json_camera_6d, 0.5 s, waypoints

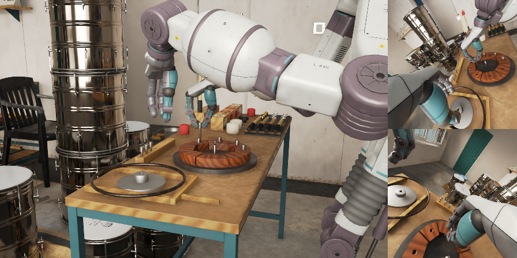R 22 -21 1240, -1 98 22, -94 -9 32, 4, tips 22 44 153, 34 67 154, 9 69 155. L -81 -44 987, 0 97 22, 33 21 -92, 50, tips 21 -23 153, 29 -93 154, 6 -93 154. Camera 390, 1 -98 -22
{"right": {"position": [0.022, -0.021, 1.240], "rotation": [-0.332, 0.203, -0.921, -0.943, -0.085, 0.321], "gripper": 0.004, "thumb": [0.022, 0.044, 0.153], "index": [0.034, 0.067, 0.154], "middle": [0.009, 0.069, 0.155]}, "left": {"position": [-0.081, -0.044, 0.987], "rotation": [0.942, -0.073, 0.326, 0.334, 0.212, -0.918], "gripper": 0.050, "thumb": [0.021, -0.023, 0.153], "index": [0.029, -0.093, 0.154], "middle": [0.006, -0.093, 0.154]}}

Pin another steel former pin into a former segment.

{"right": {"position": [0.109, -0.003, 1.201], "rotation": [-0.331, 0.207, -0.921, -0.944, -0.078, 0.322], "gripper": 0.000, "thumb": [0.023, 0.056, 0.149], "index": [0.033, 0.063, 0.153], "middle": [0.009, 0.062, 0.151]}, "left": {"position": [-0.081, -0.043, 0.987], "rotation": [0.942, -0.073, 0.326, 0.334, 0.211, -0.918], "gripper": 0.050, "thumb": [0.022, -0.023, 0.153], "index": [0.029, -0.092, 0.154], "middle": [0.005, -0.094, 0.154]}}
